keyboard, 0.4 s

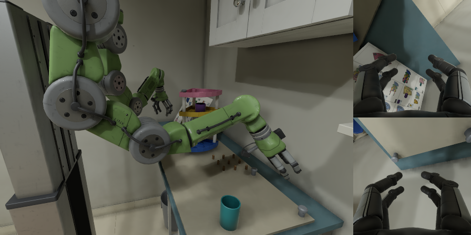R 361 332 504, 61 79 -4, 5 1 100, 39, tips 18 -28 147, 18 27 147, -18 28 147, -18 -27 147. L -91 310 1130, 11 98 17, -84 0 55, 66, tips 18 41 147, 18 -41 147, -18 -41 147, -18 41 147. Base. Camera 478, 0 29 96, 100 0 0

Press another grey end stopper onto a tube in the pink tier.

R> d37 f45 s49 e2 l3
